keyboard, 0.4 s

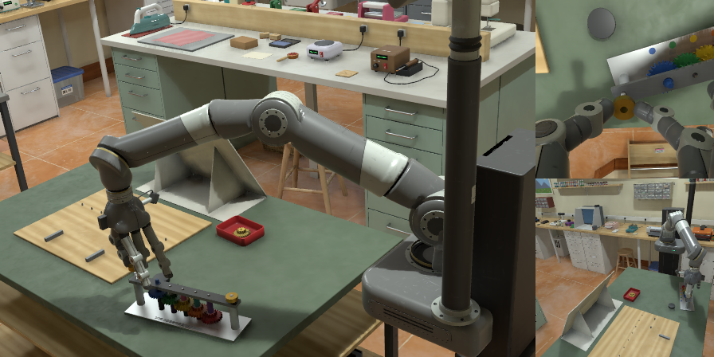R -400 911 1487, 0 100 0, 69 0 -72, 20, tips 0 -24 175, 30 99 175, 0 20 178, -30 99 175. Base. Camera 1042, -4 43 90, 100 8 0

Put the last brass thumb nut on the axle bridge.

> d1 f4 x15
